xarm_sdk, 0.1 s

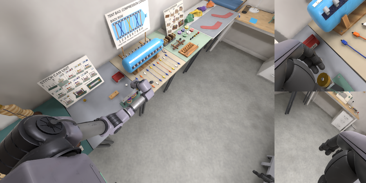R 455 -425 329, 0 0 -100, 100 0 0, 96, tips 15 -12 123, 26 105 124, 5 106 125, -16 106 122, -40 102 103. L 527 366 127, 1 -2 -100, -16 -99 1, 41, tips 15 -19 125, 23 -75 126, 5 -75 125, -11 -40 66, -27 -37 59. Base. Head 45 62. Camera 205 45 916, 33 33 -88, 71 -71 0
right.set_servo_cartesian([454.9, -424.8, 328.7, 180.0, 0.1, 90.0])
right.set_gripper_position(850)
right.move_thumb(15.0, -12.0, 123.1)
right.move_index(25.9, 105.4, 124.4)
right.move_middle(5.0, 106.2, 125.3)
right.move_ring(-16.1, 106.2, 121.7)
right.move_little(-39.7, 102.0, 103.2)
left.set_servo_cartesian([527.3, 366.0, 127.1, 179.2, -0.9, -9.0])
left.set_gripper_position(362)
left.move_thumb(14.9, -18.9, 124.6)
left.move_index(23.0, -74.5, 125.6)
left.move_middle(5.0, -74.9, 124.9)
left.move_ring(-11.3, -40.3, 65.7)
left.move_little(-27.0, -37.4, 59.1)
base.move(0.0, 0.0, 0.0)
head.move(45.0, 62.1)

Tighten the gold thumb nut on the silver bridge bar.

right.set_servo_cartesian([455.1, -424.8, 328.8, 180.0, 0.0, 90.0])
left.set_servo_cartesian([527.6, 365.5, 127.6, 179.7, -0.3, 3.3])
left.set_gripper_position(363)
left.move_thumb(14.9, -18.4, 124.6)
left.move_index(23.1, -75.1, 125.4)
left.move_middle(5.0, -75.3, 124.9)
left.move_ring(-11.5, -40.1, 65.2)
left.move_little(-27.5, -38.1, 58.8)
base.move(0.2, 0.0, 0.0)
head.move(45.2, 61.9)
